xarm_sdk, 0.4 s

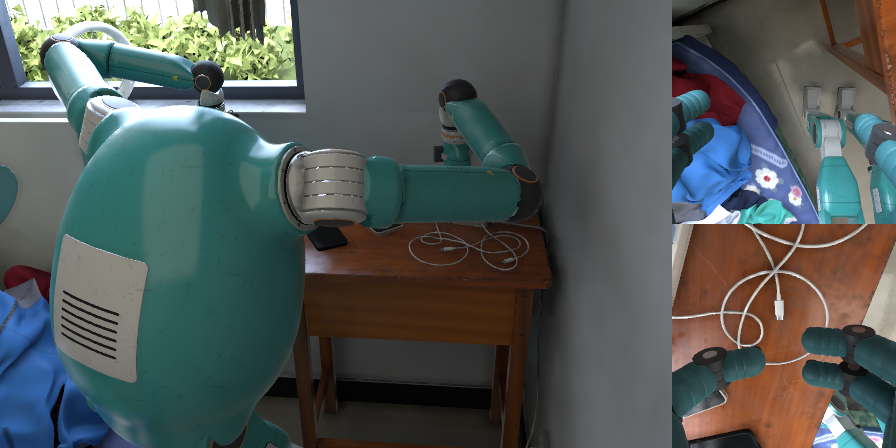R 536 -228 867, 0 0 -100, -78 -63 0, 21, tips 0 -20 129, 12 18 130, -12 18 131. L 369 275 892, 0 0 -100, 1 -100 0, 95, tips 0 57 146, 12 -56 146, -12 -56 146. Base. Camera -693 -757 1585, 72 49 -50, 54 -84 -5
right.set_servo_cartesian([536.1, -227.9, 867.4, 180.0, -0.2, -51.1])
right.set_gripper_position(142)
right.move_thumb(0.0, -19.8, 129.2)
right.move_index(11.5, 18.3, 130.5)
right.move_middle(-11.5, 18.4, 130.6)
left.set_servo_cartesian([368.8, 275.4, 891.7, -180.0, 0.0, 0.5])
left.set_gripper_position(643)
left.move_thumb(0.0, 56.7, 145.5)
left.move_index(11.5, -55.8, 146.3)
left.move_middle(-11.5, -55.8, 146.3)
base.move(0.0, 0.0, 0.0)

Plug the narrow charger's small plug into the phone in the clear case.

right.set_servo_cartesian([543.8, -206.6, 867.3, 180.0, 0.2, -49.0])
right.move_thumb(0.0, -19.9, 129.2)
right.move_index(11.5, 18.0, 130.7)
right.move_middle(-11.5, 18.6, 130.7)
left.set_servo_cartesian([368.6, 275.6, 891.7, -180.0, 0.0, 0.5])
left.set_gripper_position(646)
left.move_thumb(0.0, 56.4, 146.3)
left.move_index(11.5, -56.2, 146.2)
left.move_middle(-11.5, -56.2, 146.2)
base.move(0.3, -1.6, -2.1)
